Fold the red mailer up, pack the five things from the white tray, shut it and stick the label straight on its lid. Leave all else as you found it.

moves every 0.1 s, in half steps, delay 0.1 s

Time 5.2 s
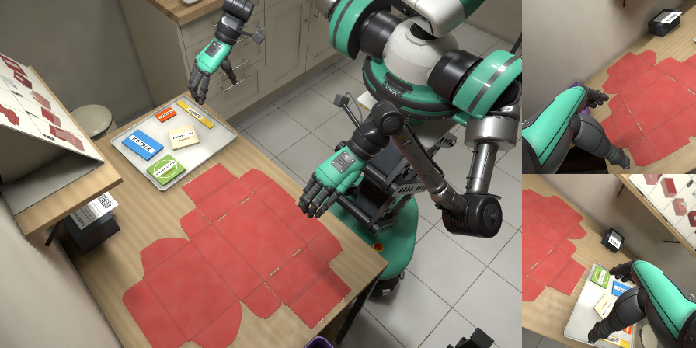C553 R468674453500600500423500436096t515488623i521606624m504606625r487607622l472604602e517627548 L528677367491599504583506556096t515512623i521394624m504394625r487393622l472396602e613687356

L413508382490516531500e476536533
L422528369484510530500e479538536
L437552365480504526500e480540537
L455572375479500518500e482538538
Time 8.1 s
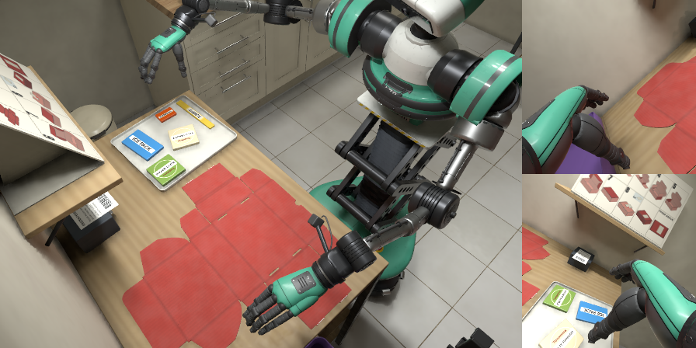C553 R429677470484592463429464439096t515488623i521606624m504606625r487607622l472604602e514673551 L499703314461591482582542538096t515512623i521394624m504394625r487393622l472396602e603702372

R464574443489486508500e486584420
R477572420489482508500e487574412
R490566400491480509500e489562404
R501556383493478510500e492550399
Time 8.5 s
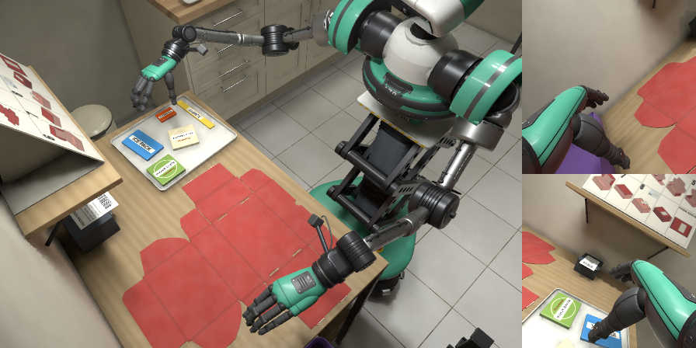C553 R422693455485587454440455434096t515488623i521606624m504606625r487607622l472604602e511691534 L499703314462591482582542538096t515512623i521394624m504394625r487393622l472396602e603702372

R512544371493476512500e495536398
R523536365495476513500e498526400
R532524366495476513500e503518404
R538512371497476514500e504510412
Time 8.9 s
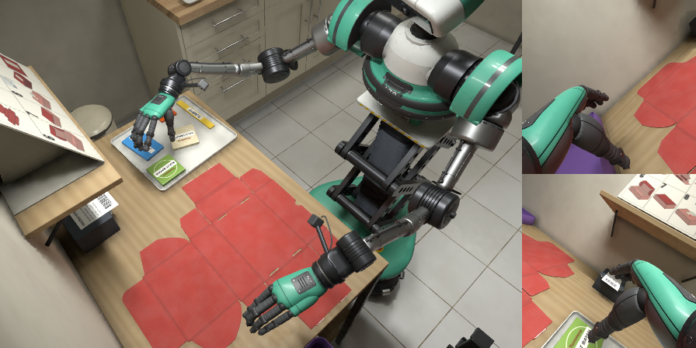C553 R425701426487584448457447427096t515488623i521606624m504606625r487607622l472604602e509700511 L499703313462591482582542538096t515512623i521394624m504394625r487393622l472396602e603702372

R543504380498478512500e506502420
R544498394498480512500e509498430
R542496411498482512500e509496444
R535494430497486510500e507496456
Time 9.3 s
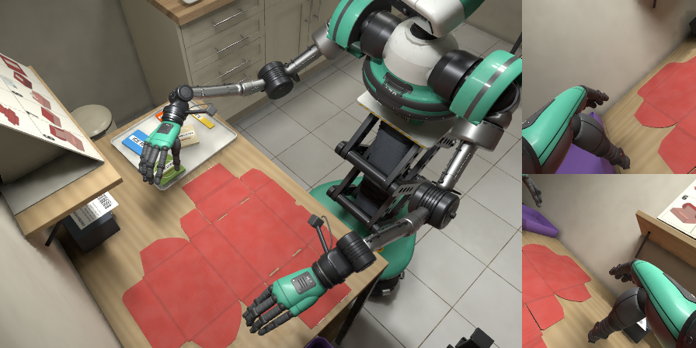C553 R435702399488582444477443421096t515488623i521606624m504606625r487607622l472604602e510700490 L499703313462591482582542538096t515512623i521394624m504394625r487393622l472396602e603702372

R525492448497490505500e506496467
R517496468498494504500e504498480
R507498488
hold
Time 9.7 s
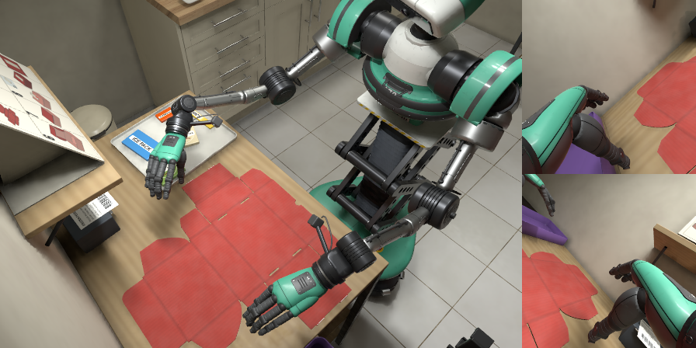C553 R439701391488581442483441421096t515488623i521606624m504606625r487607622l472604602e511699486 L499703313462591482582542538096t515512623i521394624m504394625r487393622l472396602e603702372

hold
hold
R496542495 L494542495e515502492
R491586491 L489586490e519508494
R489604490 L489604487500500500500
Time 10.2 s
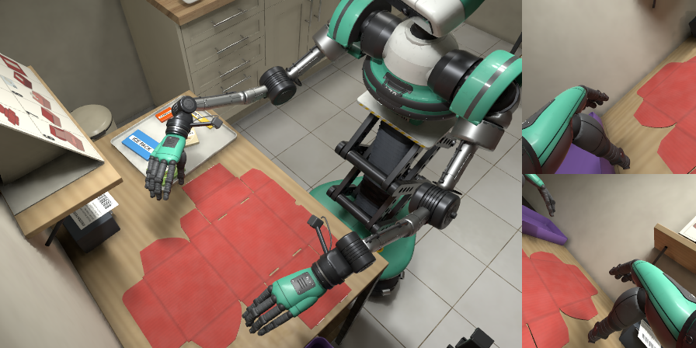C553 R438707390488581442483441421096t515488623i521606624m504606625r487607622l472604602e512700484 L498709313462591482582542538096t515512623i521394624m504394625r487393622l472396602e605703372

R489594490 L488596489
R494566495 L492566494
R498534499 L498534499
R499520502 L502518501
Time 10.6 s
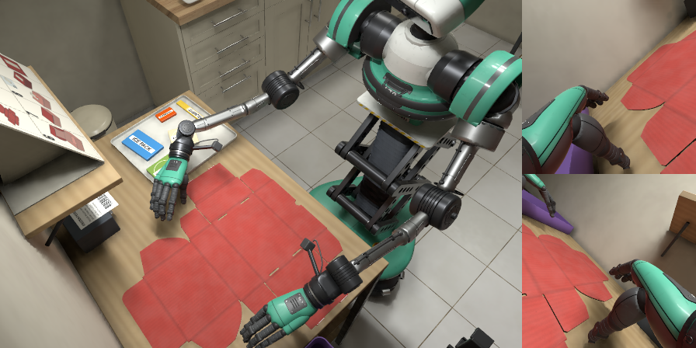C553 R436725388488581442483441421096t515488623i521606624m504606625r487607622l472604602e513700481 L496727311462591482582542538096t515512623i521394624m504394625r487393622l472396602e605704373

R502518501 L502518501
R502512501502500501500
hold
hold
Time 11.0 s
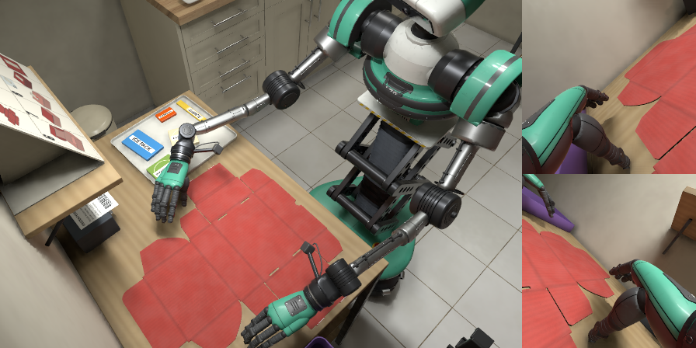C553 R436726389487581443483442421096t515489623i521606624m504606625r487607622l472604602e513700481 L496730311461590482582543538096t515512623i521394624m504394625r487393622l472396602e605705374

Rt500498499
hold
R501510498t500497499
L497502496
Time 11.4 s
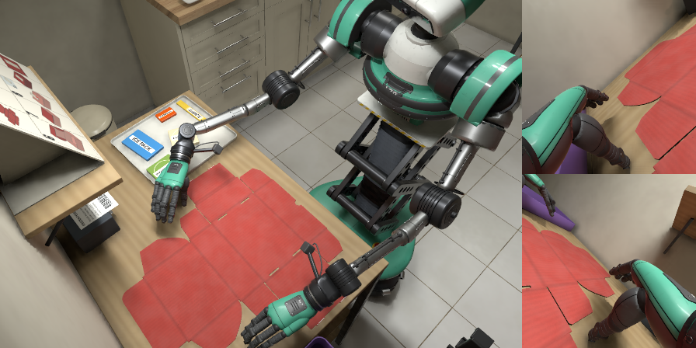C553 R436726389488582443483442420096t515489623i521606624m504606625r487607622l472604602e513700481 L496730311461591482582543538096t515512623i521394624m504394625r487393622l472396602e605705374

hold
Rt500497499
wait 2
Rt500497499 L498504499
L498506499
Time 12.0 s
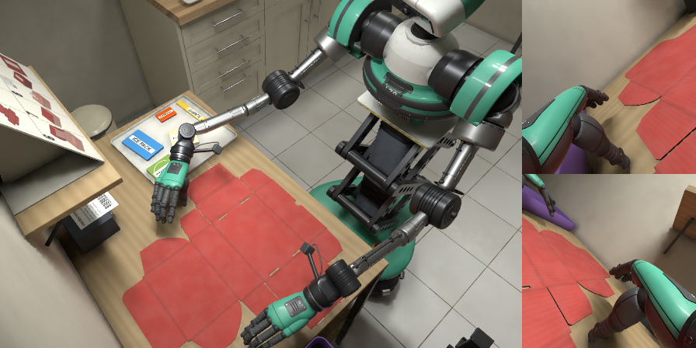C553 R436726389487582443483442420096t515488623i521606624m504606625r487607622l472604602e513699481 L496730311461591482582543538096t515512623i521394624m504394625r487393622l472396602e605705373

L498506499
hold
Rt500496498
hold
R503510499 L501506503
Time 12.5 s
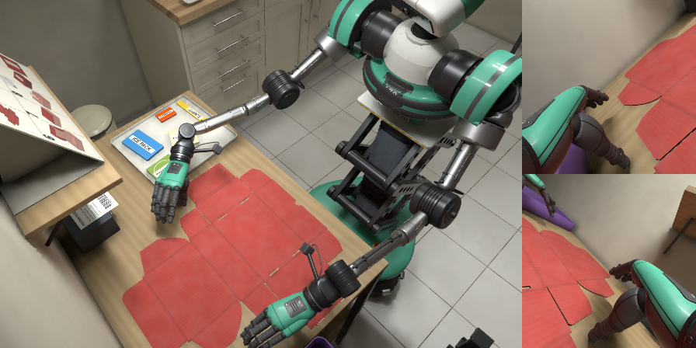C553 R436726389487581443483442420096t515488623i521606624m504606625r487607622l472604602e513699481 L496730311462591482582542538096t515512623i521394624m504394625r487393622l472396602e604704373

R515506506t501497499 L506504514
R529504513t502499500 L515502528
R545502522t504499500 L529502540
R553502528t504499500 L540502544
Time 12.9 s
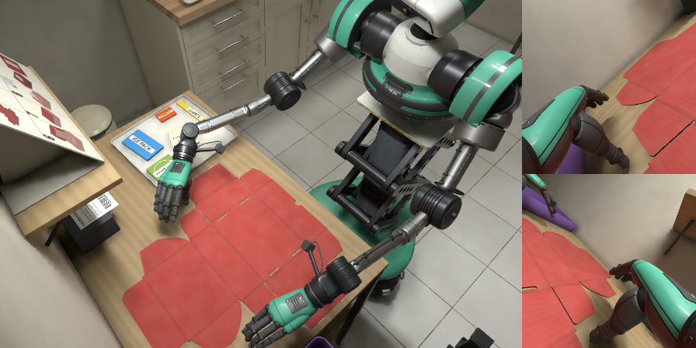C553 R440726390487581443483442420096t514489623i521606624m504606625r487607622l472604602e517706486 L498730315462591482582542538096t514511623i521394624m504394625r487393622l472396602e609710376

R556502532500504500500t503499500 L546502545t501502499
R553502532503508499500t502499500 L547502543
R551504531508516497500 L547502543t501503499
R549506531512522495500t501499499 L547504543501502498500
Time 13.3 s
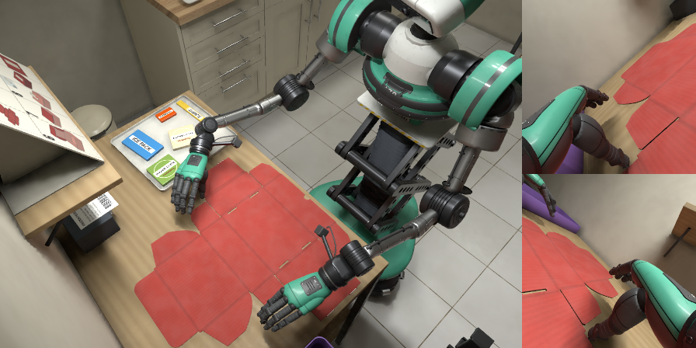C553 R452726397485582445479443420096t516491623i521606624m504606625r487607622l472604602e526716497 L508730324461590482582543538096t515511623i521394624m504394625r487393622l472396602e620717381

R549506531512524495500t501500499 L547504543
R548506530512526495500t501501500 L549504544t501502499
R544506532512528495500t503501501 L548504541
R540504532512526495500 L548504539t501503499
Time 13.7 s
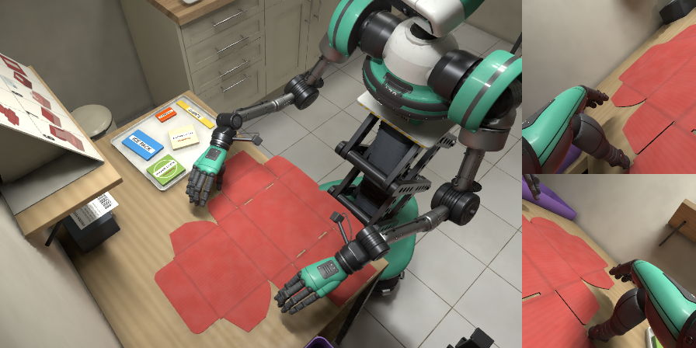C553 R461728403479587455464450421096t516492623i521606624m504606625r487607622l472604602e534721502 L518730332462591482582542538096t515511623i521394624m504394625r487393622l472396602e628721385

R534504529510522494500t501500500 L541502533
R525504525507518495500 L533504527t502503499
R513504514505510498500t499499499e514504507 L518504514
R504502505e499500506 Lt501502499
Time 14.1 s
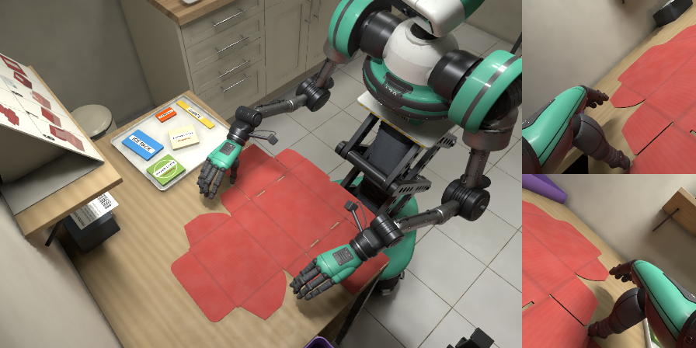C553 R468728410475590465448457426096t517495624i521606624m504606625r487607622l472604602e544726504 L527730339462591482582542538096t515512623i521394624m504394625r487393622l472396602e638724390

Rt499498500e496500503 L500502500t503502499
R500500500501500498500t499498500 Lt503500500
Lt502499500
Lt500498500
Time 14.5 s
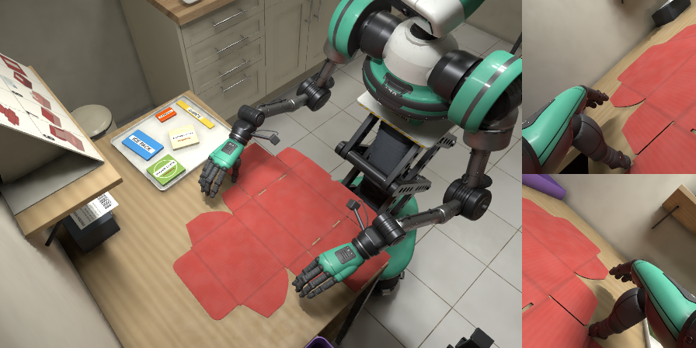C553 R468729411476591466448458426096t517494624i521606624m504606625r487607622l472604602e544726505 L528730339462591482582542538096t517512622i521394624m504394625r487393622l472396602e638724390

Rt499499499
Lt499497501
R496500498 L496500498t502497501
R493500496t499496500 L494500495t500497501 B497500501
R490500493 L489500492t502499500 B493500501
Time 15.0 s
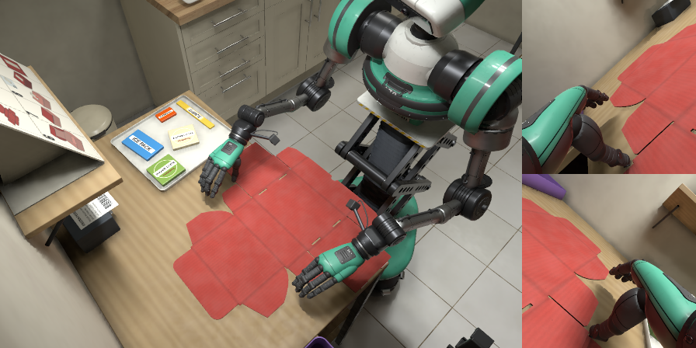C553 R468729411476591466448458426096t516493623i521606624m504606625r487607622l472604602e544726504 L528730339462591482582542538096t516510623i521394624m504394625r487393622l472396602e638724390

R489500492t500496500 L485500490t499499500 B490499502
R482500491499502502500t500496499 L480500487499502502500t501500500 B489499502
R479500489t500495498 L476500485t498500500 B488499503
R480502487 L476500485t500501500 B487499503
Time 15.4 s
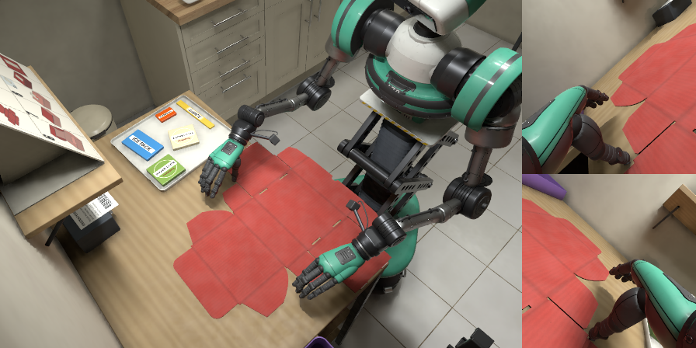C553 R468728411476591466448458426096t516490624i521606624m504606625r487607622l472604602e544725504 L528730339462591483582542538096t517508623i521394624m504394625r487393622l472396602e638723391

R482502488t499496499 L480500487t498501500 B487499502
R484502491500502500500t500497499 L483500489t502503499 B489499502
R488502493t500498499 L487500491t501503499 B492499502
R492502493t501500499 L490500493 B495499501
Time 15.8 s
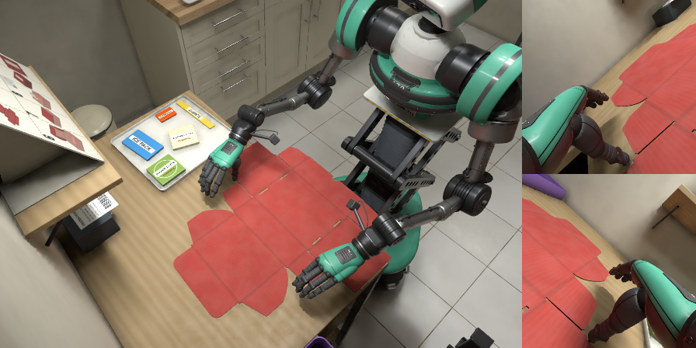C553 R469728411476591466448458426096t515488623i521606624m504606625r487607622l472604602e545723505 L528730339462591482582542538096t517510623i521394624m504394625r487393622l472396602e638722392

Rt501502501 Lt498502501
Rt501503502 Lt496502500
Rt501505502 Lt499502500
Rt501504501 Lt500502499
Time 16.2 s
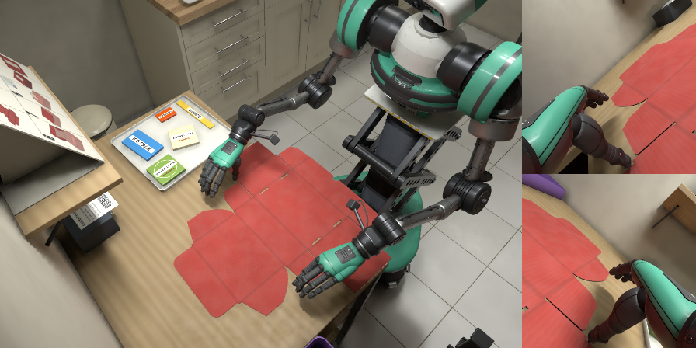C553 R468728411476591466448458426096t515488623i521606624m504606625r487607622l472604602e545723505 L528730339462591482582542539096t517511623i521394624m504394625r487393622l472396602e638722393

L501504498498502499500t499501499
hold
L500502500500500500500t498502499
Lt499501499
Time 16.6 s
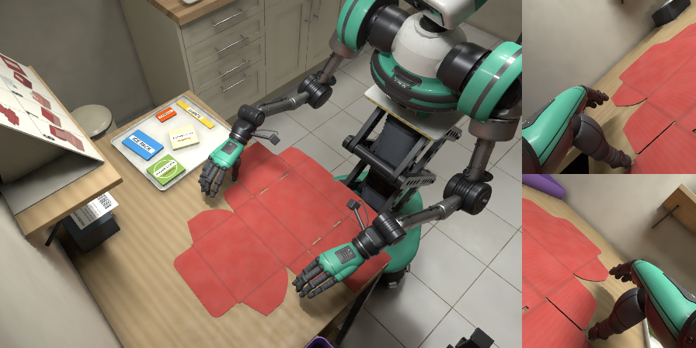C553 R469729411476591466448458426096t516491624i521606624m504606625r487607622l472604602e545723505 L528730339462591482583542538096t517512623i521394624m504394625r487393622l472396602e638721392

Rt500501500 Lt498500500
Lt499498500
R500500500500500500500 L500500500500500500500t499497501
Lt499496501
Lt500496501
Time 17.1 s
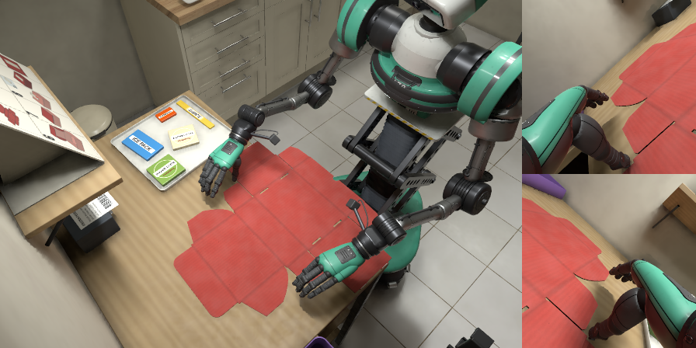C553 R469729411476591466448459426096t516491623i521606624m504606625r487607622l472604602e545723505 L528730339462591482582542538096t516510623i521394624m504394625r487393622l472396602e638721392

Lt500496501
Lt500500501
Lt499503500
Lt499504500
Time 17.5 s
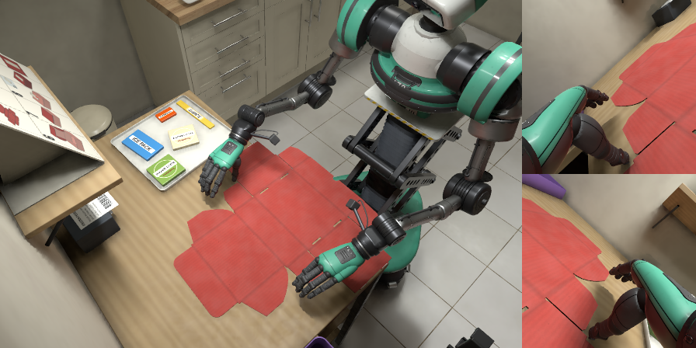C553 R468729411476591466448459426096t516492623i521606624m504606625r487607622l472604602e545723505 L528730339462591482582542538096t516507624i521394624m504394625r487393622l472396602e638721392

Rt500497500 Lt499505499
Lt499505498
Rt499496499
hold
hold
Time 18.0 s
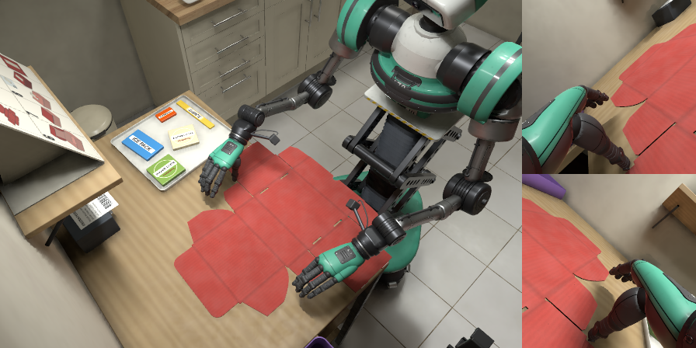C553 R468729411476591466448458426096t515489623i521606624m504606625r487607622l472604602e545723505 L528730339462591482582542538096t515514622i521394624m504394625r487393622l472396602e638721392

R491494500 L500492491t500499501
R484484505500498500500 L499482486
R483466518501486498500 L498454504501500498500
R490452531500472496500 L500434534502500496500
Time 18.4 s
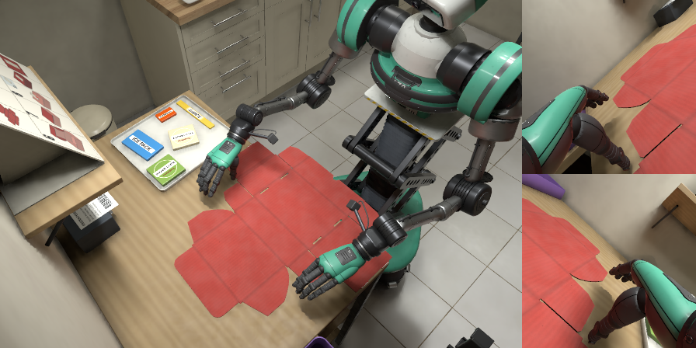C553 R467727411476591466448458425096t515487623i521606624m504606625r487607622l472604602e543722505 L527728338462591482582542538096t515513623i521394624m504394625r487393622l472396602e637721391

R490448540501460494500 L497450572502502492500
R487456545502454492500 L498484599505504487500
R483466548502452492500 L497502610506504485500
R482472549502452492500 L497506610508504486500
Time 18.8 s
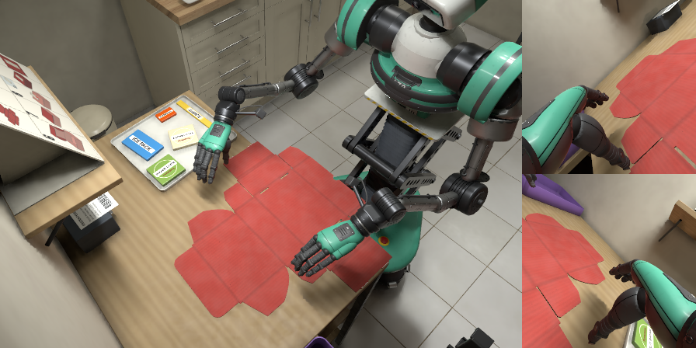C553 R465718419489592463469462413096t515487623i521606624m504606625r487607622l472604602e531715511 L528719351467593485585536538096t515513623i521394624m504394625r487393622l472396602e635721393

R483478548500452491500 L497506610509504484500e490506518
R485482544500456487500 L498506608507504483500e491500504
R491488525498482474500 L498506608506504485500e489496494
R499494506499508461500 L499506611508504486500e482496495
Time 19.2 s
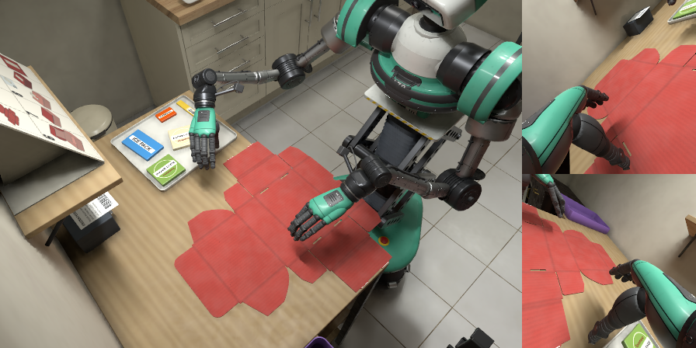C553 R462713430511593464499464407096t515487623i521606624m504606625r487607622l472604602e520705511 L528720379479597490590523537096t515513623i521394624m504394625r487393622l472396602e632723397

R504500497501518453500 L500506609509504484500e475492496
R505500496501520453500 L498504608506506485500e469490494
R505500496501520453500 L498506608505504487500e466484486
R505502498501520453500 L501516603507504488500e468482483
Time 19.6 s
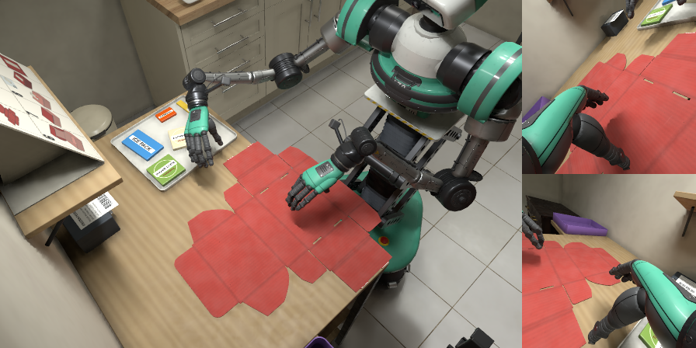C553 R463713429534586461478467408096t515487623i521606624m504606625r487607622l472604602e519704509 L528721400488599494593514535096t515513623i521394624m504394625r487393622l472396602e628721396

R504502497501522453500 L503542574e494494494
R506504497501522453500 L503568545e518510510
R506502497500520454500 L502560522e524516518
R506502497500520454500 L501536507498500504500e523514517
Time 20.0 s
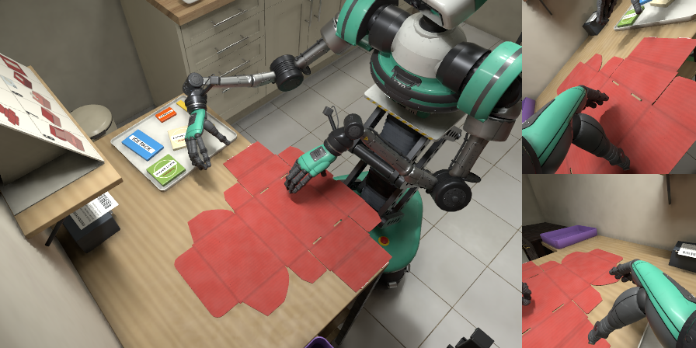C553 R465713429556569454453481414096t515487623i521606624m504606625r487607622l472604602e520705508 L529730417493600497594508534096t515513623i521394624m504394625r487393622l472396602e627720395

R505502498501520453500 L504518502489500512500e529510509
R507504499501520453500 L507512504481500522500
R508504498500520454500 L508512507479500525500t500499501
R508502498500520454500 L508510507477500526500
